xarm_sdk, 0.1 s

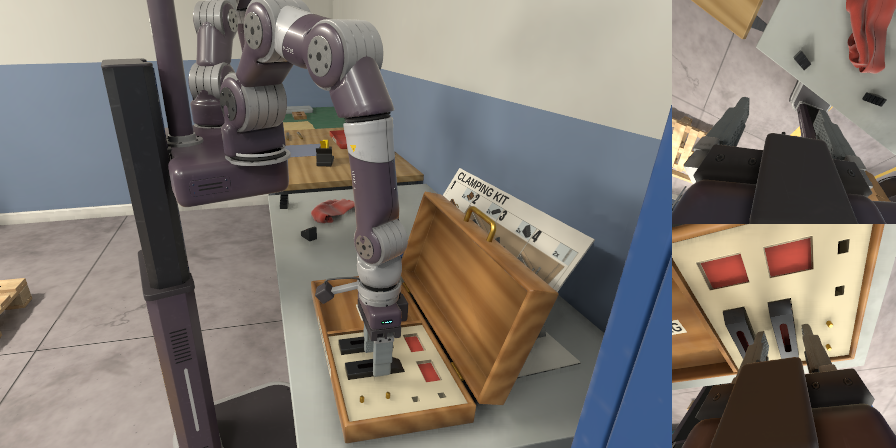R 148 -521 61, 0 0 -100, -27 -96 0, 50. L 243 410 254, 0 1 -100, 18 -98 -1, 94. Base. Camera -166 -1022 572, 39 83 -40, 90 -44 -1
right.set_servo_cartesian([147.6, -521.2, 61.1, 180.0, 0.0, -15.5])
right.set_gripper_position(448)
left.set_servo_cartesian([243.5, 410.5, 254.1, -179.6, -0.3, 10.3])
left.set_gripper_position(850)
base.move(0.0, 0.0, 0.0)

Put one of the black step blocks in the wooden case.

right.set_servo_cartesian([156.3, -504.9, 96.3, 180.4, 0.3, -12.5])
left.set_servo_cartesian([243.4, 410.7, 254.1, -179.7, -0.3, 10.3])
base.move(0.1, 0.1, 0.0)
